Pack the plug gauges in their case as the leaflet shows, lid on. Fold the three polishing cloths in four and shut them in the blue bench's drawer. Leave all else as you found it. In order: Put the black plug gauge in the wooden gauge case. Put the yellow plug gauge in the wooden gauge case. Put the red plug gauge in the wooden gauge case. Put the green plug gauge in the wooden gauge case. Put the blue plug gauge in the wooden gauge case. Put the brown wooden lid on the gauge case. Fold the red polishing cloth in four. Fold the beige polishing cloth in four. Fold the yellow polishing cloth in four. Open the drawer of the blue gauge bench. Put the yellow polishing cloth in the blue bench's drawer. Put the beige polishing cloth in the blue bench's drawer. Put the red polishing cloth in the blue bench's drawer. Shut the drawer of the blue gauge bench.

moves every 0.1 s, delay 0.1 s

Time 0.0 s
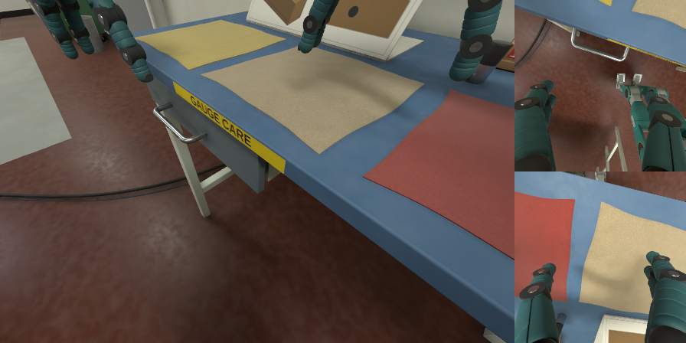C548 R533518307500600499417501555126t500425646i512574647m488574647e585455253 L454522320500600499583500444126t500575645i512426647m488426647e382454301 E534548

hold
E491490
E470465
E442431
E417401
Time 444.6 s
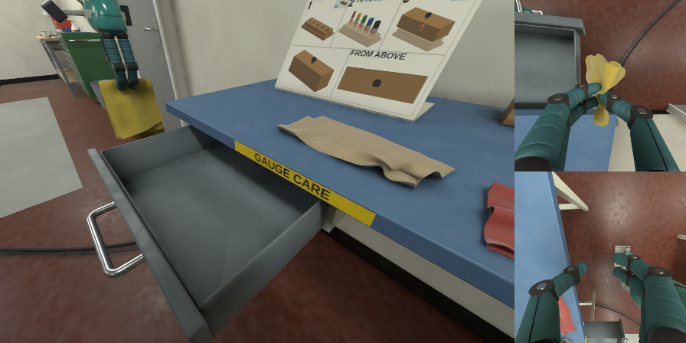C535 R602512184500600500428500430036t500473646i512526646m488526647e578429117 L432526367492599508431489571000t500506645i512494646m488492646e394435310 E546536

L506519488507500507500
L515516483509501508500
L522514480509501508500
L524513480508500507500
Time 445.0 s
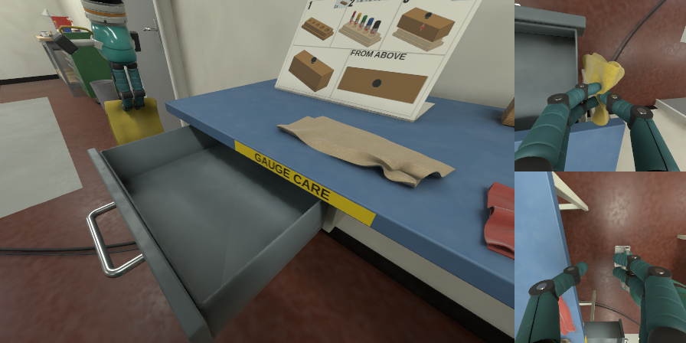C535 R602512184500600500428500430036t500473646i512526646m488526647e578429117 L437534360481596519433473569000t500506645i512494646m488492646e396437313 E546536

L522514481507500506500
L520516481506500504500
L519516482504500503500
L518517482503500503500
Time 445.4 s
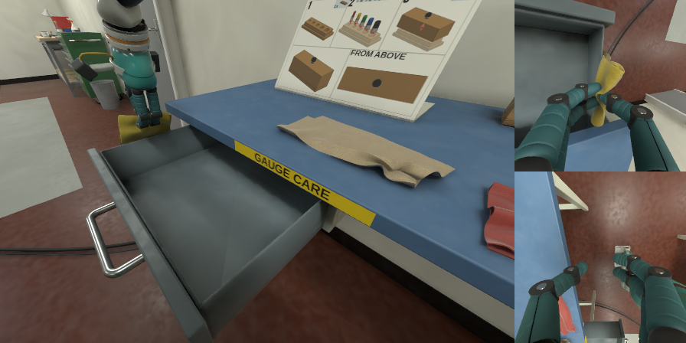C535 R602512184500600500428500430036t500473646i512526646m488526647e578429117 L446541352474593527435463567000t500506645i512494646m488492646e401444320 E546536

L518518482503500503500
L517518483
L516518484
L515518485500500500500e515518512
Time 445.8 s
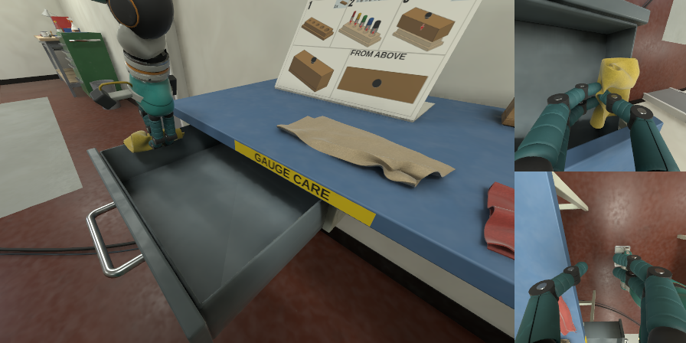C535 R602512184500600500428500430036t500473646i512526646m488526647e578429117 L453549344471591529436459565000t500506645i512494646m488492646e408453327 E546536

L513517487e516514511
L510513491e512512508
L507510493500500500500
L504504496
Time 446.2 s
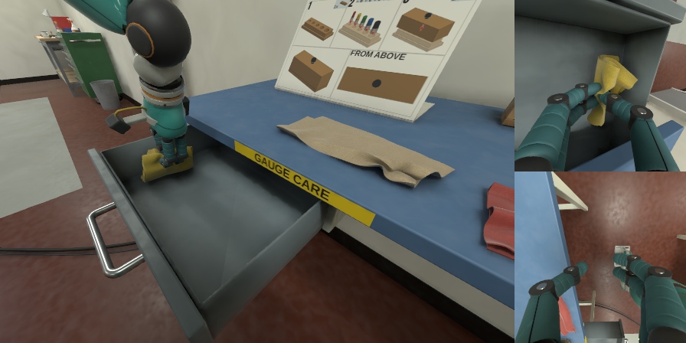C535 R602512184499600500428500430036t500473646i512526646m488526647e578429117 L457555340471591529436459565000t500506645i512494646m488492646e413459331 E546536

hold
hold
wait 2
L503502497
L506505493501500500500
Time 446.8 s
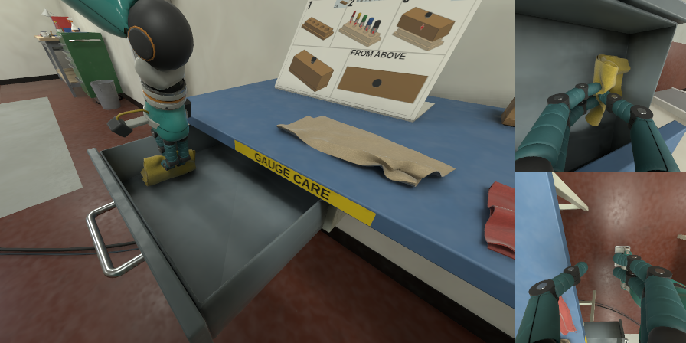C535 R602512184500600500428500430036t500473646i512526646m488526647e578429117 L458555339471591529436459565000t500506645i512494646m488492646e414460331 E546536

L510507489501501501500
L514509486501501501500
L517509484502500501500
L518508482502500501500
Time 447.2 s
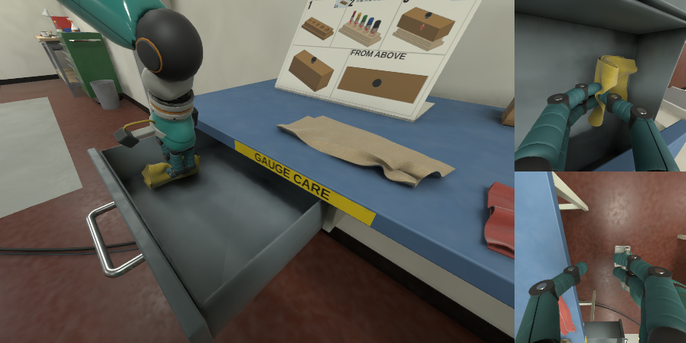C535 R602512184500600500428500430036t500473646i512526646m488526647e578429117 L463558334470591530437458565000t500506645i512494646m488492646e420467334 E546536

L519506481
L519505481
L519504480
L520503480499500499500
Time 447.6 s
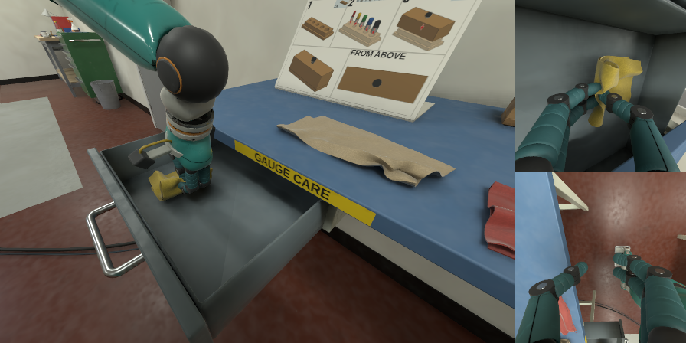C535 R602512184500600500428500430036t500473646i512526646m488526647e578429117 L471561325470590531438456565000t500506645i512494646m488492646e430476336 E546536

L521502480
L521502480499500499500e524512502
L520502480499500498500
L519502481498500498500
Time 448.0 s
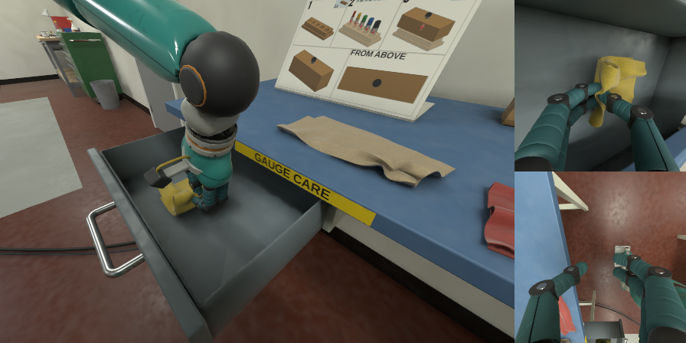C535 R602512184500600500428500430036t500473646i512526646m488526647e578429117 L480562316471591530437458565000t500506645i512494646m488492646e440482337 E546536

L519504480497500498500
L520503481497500497500
L518503482497500497500
L516503484498500497500
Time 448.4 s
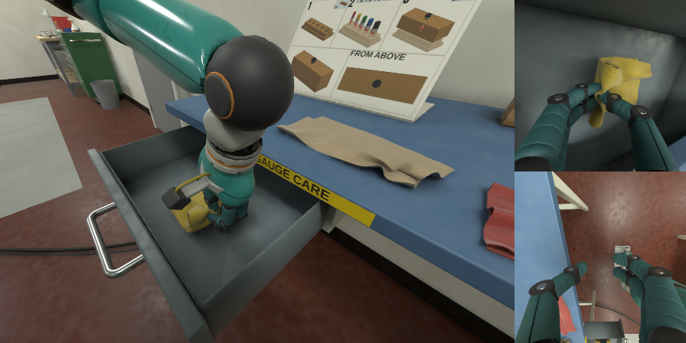C535 R602512184500600500428500430036t500473646i512526646m488526647e578429117 L488564308474593526435463567000t500506645i512494646m488492646e448488336 E546536

L512503488498500498500
L508502492498500498500
L505501495
hold
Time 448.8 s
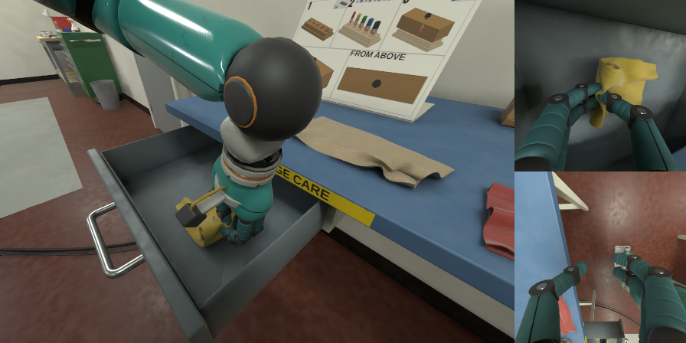C535 R602512184500600500428500430036t500473646i512526646m488526647e578429117 L493565303477594524434467568000t500506645i512494646m488492646e451490335 E546536

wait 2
Lt500479488
Lt500485491i500510494m500510495
Lt500500497i500498498m500499498
Lt500514500i500487500m500489500
Lt500517501i500485501m500487501
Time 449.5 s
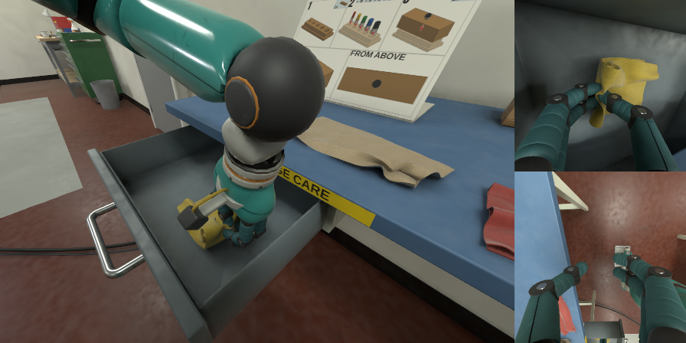C535 R602512184500600500428500430036t500473646i512526646m488526647e578429117 L493565303477595523434467568000t500507644i512492645m488491645e451490335 E546536

Lt500517502i500486502m500488502
Lt500508501i500493501m500494501
Lt500502500i500498500
hold
